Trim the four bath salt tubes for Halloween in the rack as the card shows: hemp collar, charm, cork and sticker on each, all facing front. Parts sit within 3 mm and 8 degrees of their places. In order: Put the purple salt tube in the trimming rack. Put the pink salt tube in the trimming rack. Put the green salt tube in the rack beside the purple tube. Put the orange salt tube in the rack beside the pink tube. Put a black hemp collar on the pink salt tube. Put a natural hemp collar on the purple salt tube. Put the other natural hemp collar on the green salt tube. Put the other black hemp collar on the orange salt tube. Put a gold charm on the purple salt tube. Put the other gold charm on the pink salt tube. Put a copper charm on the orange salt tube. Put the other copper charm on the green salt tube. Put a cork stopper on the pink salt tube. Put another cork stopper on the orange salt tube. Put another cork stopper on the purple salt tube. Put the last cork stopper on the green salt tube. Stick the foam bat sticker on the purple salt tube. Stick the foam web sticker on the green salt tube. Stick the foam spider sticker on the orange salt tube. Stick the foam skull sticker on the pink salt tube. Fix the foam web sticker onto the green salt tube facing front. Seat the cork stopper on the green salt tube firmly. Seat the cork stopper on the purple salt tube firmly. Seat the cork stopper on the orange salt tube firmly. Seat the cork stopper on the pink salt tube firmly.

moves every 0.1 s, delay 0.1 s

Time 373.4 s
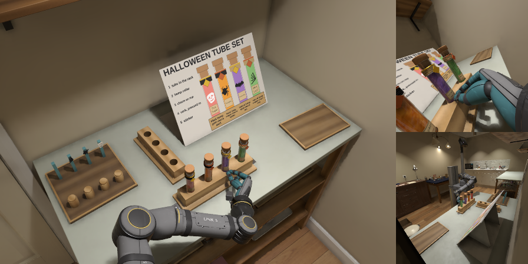C548 R534726408444524579582500558000t513535605i514544605m505537559e470685339

hold
R498501501
R498501502
hold
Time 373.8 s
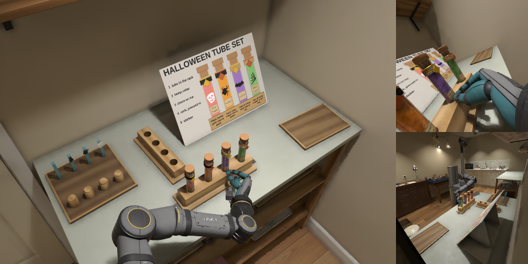C548 R534726408444524579582500558000t513535605i514544605m505537559e470685339

hold
R499500502
R500500500
hold
hold
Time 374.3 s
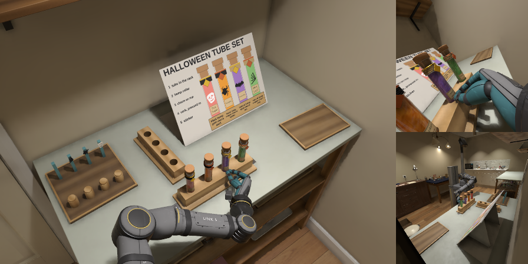C548 R534727408444524579582500558000t513535605i514544605m505537559e470685339

hold
hold
hold
R499498500
R499497500
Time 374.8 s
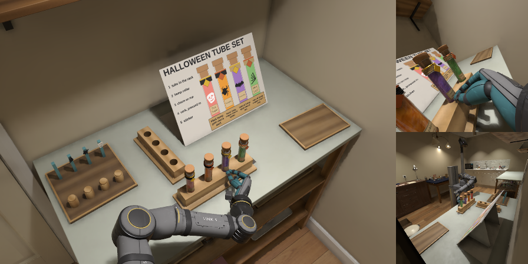C548 R534727408444524579582500558000t513535605i514544605m505537559e470685339

R500496500
R501496499
R502497497
R503498495
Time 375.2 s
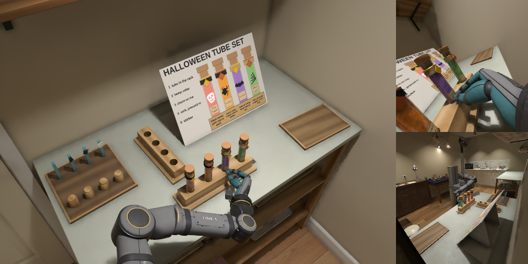C548 R534726408444524579582500558000t513535605i514544605m505537559e470685339

R504500493
R505502492
R504504493
R503506495
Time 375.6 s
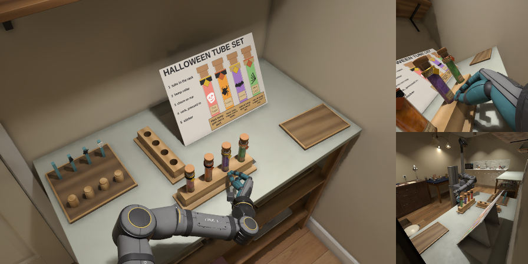C548 R535725406444524579582500558000t513535605i514544605m505537559e470684339

R502506497
R501506499
hold
hold
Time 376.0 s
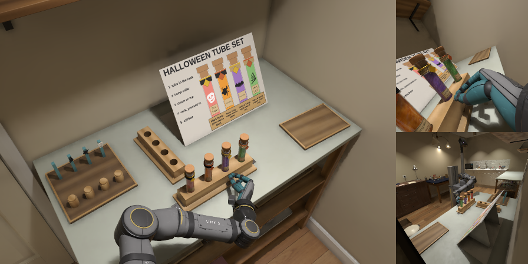C548 R536727405444524579582500558000t513535605i514544605m505537559e471685339

hold
hold
R504490500498500499500
R509482500496500497500e498495500
R514475502493500495500
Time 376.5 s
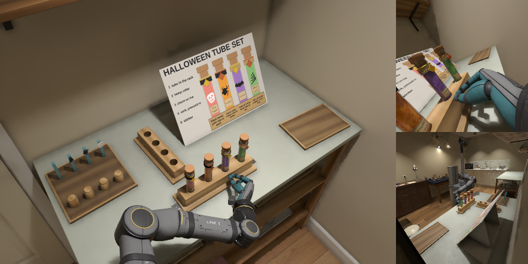C548 R536728405444524579582500558000t513535605i514544605m505537559e472685339

R517474506492500494500
R519475511490500493500e510483503
R520477515490500493500e513480504
R520479517489500492500
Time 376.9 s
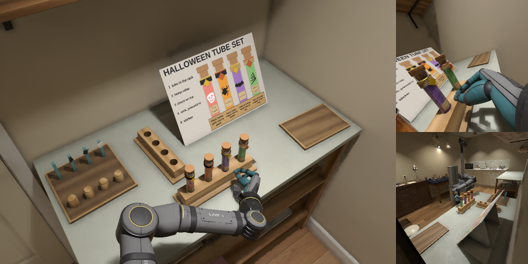C548 R541721406445533577582500558000t513535605i514544605m505537559e473683339

R519481516490500493500e515479502
R514486511
R508491506496501497500
hold
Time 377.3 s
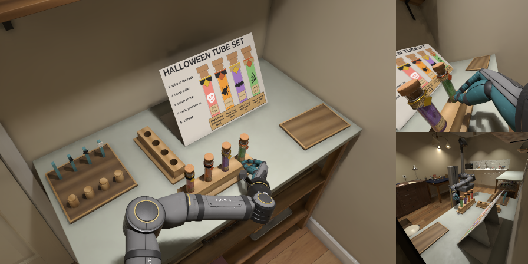C548 R546715411448545573581500558000t513535605i514544605m505537559e477677340

R500498501
hold
hold
R497500498504500502500t500502499
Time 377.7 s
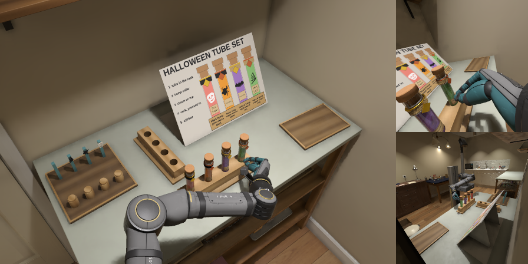C548 R547714411449547572582500557000t513535605i514544605m505537559e477675340

R493501495508500505500t500496500i500504501m500500501
R489502491513500509500t500485501i499515501m500500502
R485502489517500512500t500477500i499521500m500500503
R483502489519500513500t500478500i499520500e499501500
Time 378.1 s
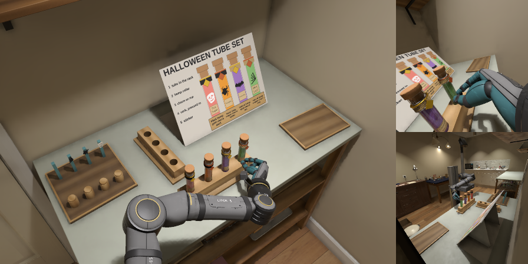C548 R545714410447538576582500557004t513528605i513552606m505537560e477675340

R481502491519500514500t500482498e499501500
R481502496518500512500t500488498i500505499e498504500
R480502500516499511500
R481502504513499509500
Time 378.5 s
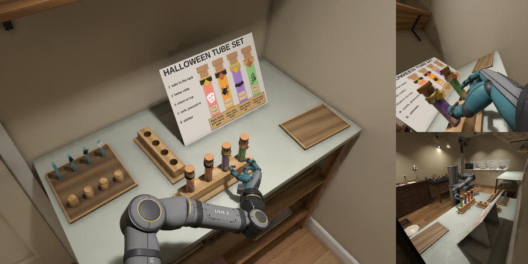C548 R540714408443515581582500557033t513507604i513567605m505537562e476675340

R482501505511500508500t500499500
R487500504t500501500
R492500502505500503500t501503500
Rt501504500
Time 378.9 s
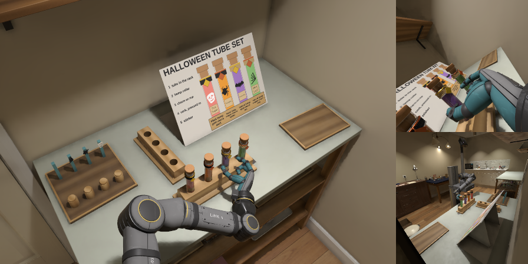C548 R535714409443501582582500557034t513505603i513567605m505537562e475675340

Rt500504501
Rt500504501
hold
Rt500503501
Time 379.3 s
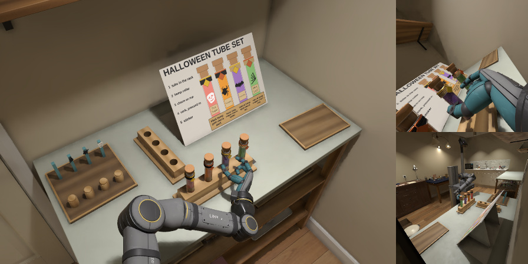C548 R534714409442500582582500558030t513510604i513567605m505537562e475675340

hold
Rt499501500
Rt499501500
R500499499
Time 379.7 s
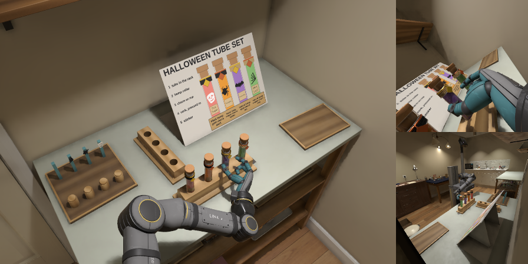C548 R534714409442500582582499558027t513512605i513567605m505537562e476675340

R502498492499500500500
R505496482498500499500t500499500
R503495473497499498500
R499495466496498498500e492497498
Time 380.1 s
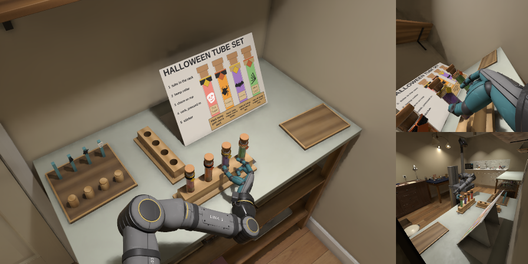C548 R535714406442501582582500558027t512512605i513567605m505537562e475675340

R485496465496495497500
R472498465496493497500t500499500
R461497467497491496500e473495493
R455498468496490496500e472494492
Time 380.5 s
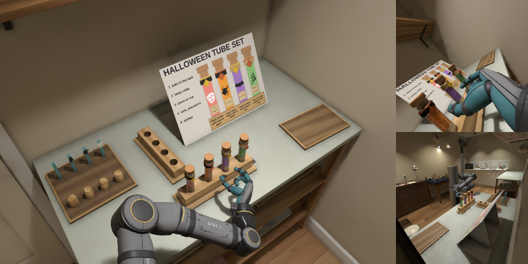C548 R531713396439506579579500561028t512511605i513567605m505537562e472674339

R453497468496489497500e468497490
R453498468496489497500
R453499468496489497500
R454499469497489496500
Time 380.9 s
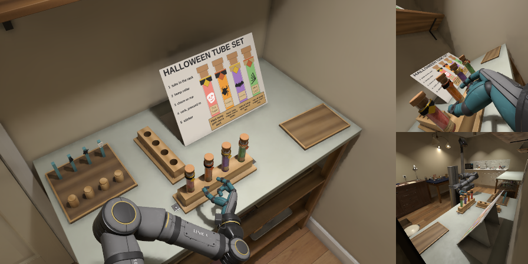C548 R517712386432511572573500569028t512511605i513567605m505537562e463672336

R453499472496489495500t501500500e470495484
R452499476496488495500e469497482
R452503483496487494500e468501481
R452507490496485493500e469504481
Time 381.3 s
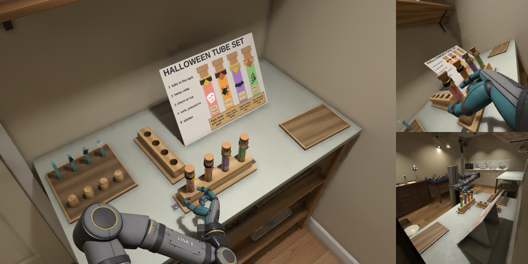C548 R503712377425518564565500576028t513511605i513567605m505537562e454670331

R454511495495485492500
R454511497495485491500
R455511498495485491500t500500499
R454512499496485491500e475504477
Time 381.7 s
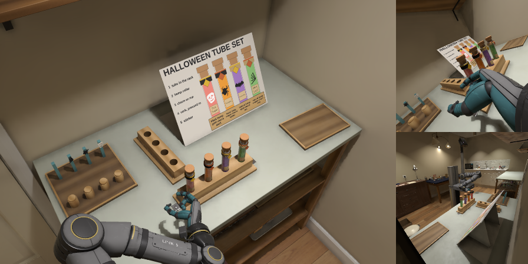C548 R490715374419525553554499584028t513511605i513567605m505537562e445671325

R454512500496484491500e475506476
R453512501496485491500e477507474
R454512500495485491500
R455513500495485491500
